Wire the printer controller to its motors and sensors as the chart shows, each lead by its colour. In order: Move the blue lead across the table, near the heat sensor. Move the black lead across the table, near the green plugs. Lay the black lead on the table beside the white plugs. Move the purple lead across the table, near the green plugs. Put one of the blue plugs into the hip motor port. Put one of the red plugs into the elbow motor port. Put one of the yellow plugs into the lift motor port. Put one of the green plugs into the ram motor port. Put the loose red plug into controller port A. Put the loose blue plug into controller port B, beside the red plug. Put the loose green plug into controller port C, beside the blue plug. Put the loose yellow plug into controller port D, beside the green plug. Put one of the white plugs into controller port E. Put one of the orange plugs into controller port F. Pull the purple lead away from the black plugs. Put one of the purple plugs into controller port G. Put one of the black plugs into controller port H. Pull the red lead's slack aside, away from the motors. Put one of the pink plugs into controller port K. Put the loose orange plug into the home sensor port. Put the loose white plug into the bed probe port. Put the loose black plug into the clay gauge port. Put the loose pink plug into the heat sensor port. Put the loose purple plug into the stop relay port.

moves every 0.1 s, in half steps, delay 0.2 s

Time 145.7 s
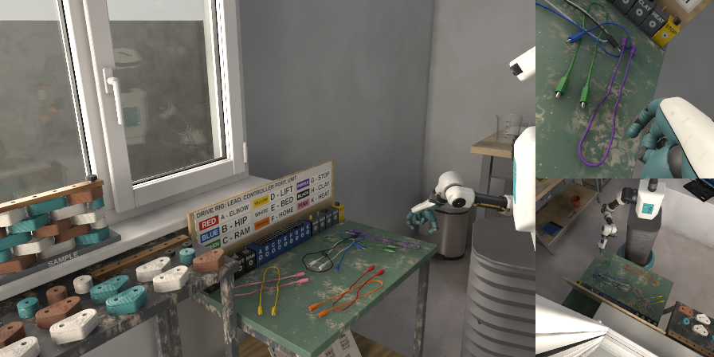C518 R637679626506600495431508571037t515511613i515582614m506544574r490540566l479539560e730645597

hold
hold
B502501504
B509503515
B518506531
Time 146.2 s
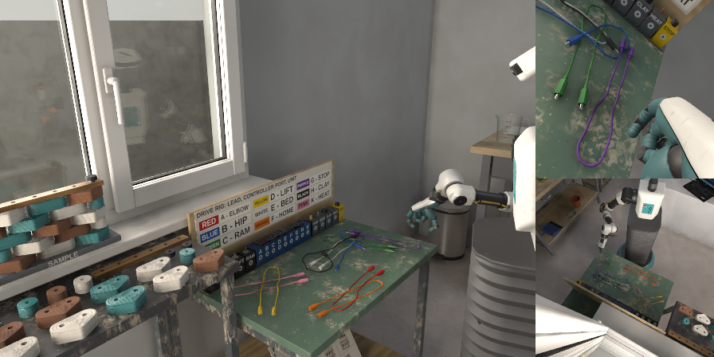C518 R638678626506600495430508571037t515511613i515582614m506544574r490540566l479539560e729644598

B528509547
B535512560
B540513568
R497498495 B542515572
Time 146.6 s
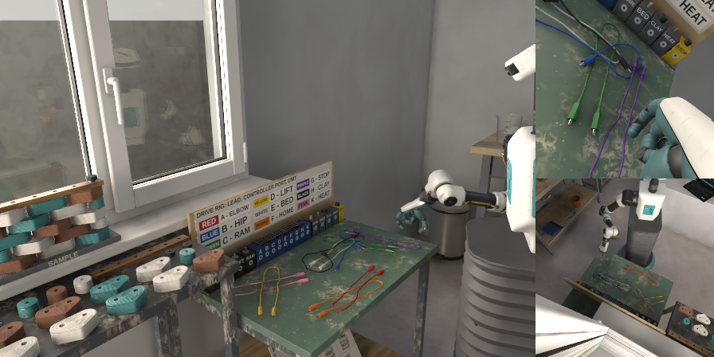C518 R618678622506600495424508564037t515511613i515582614m506544574r490540566l479539560e707645604

B543515573
B540514568
B535512559
B527509547
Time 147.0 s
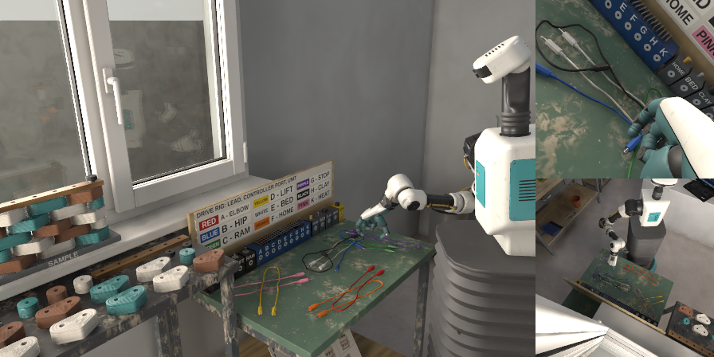C518 R578678609508600497412508547037t515511613i515582614m506544574r490540566l479539560e671645610

B519506532
B509503516
hold
hold
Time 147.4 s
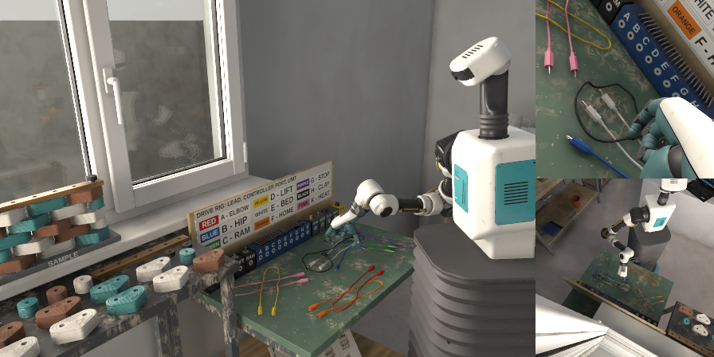C518 R556679597508600498407508536037t515511613i515582614m506544574r490540566l479539560e652644610

hold
hold
hold
hold
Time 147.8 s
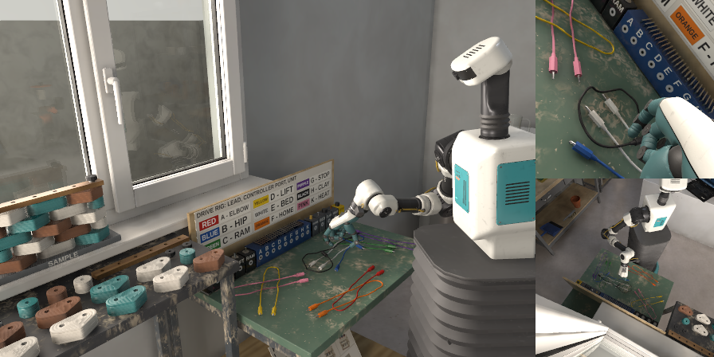C518 R557678597508600498407508536037t515511613i515582614m506544574r490540566l479539560e652644610

hold
hold
R500500498498500502500t501510493i501490494
R498506498497502505500t502512493i502489494
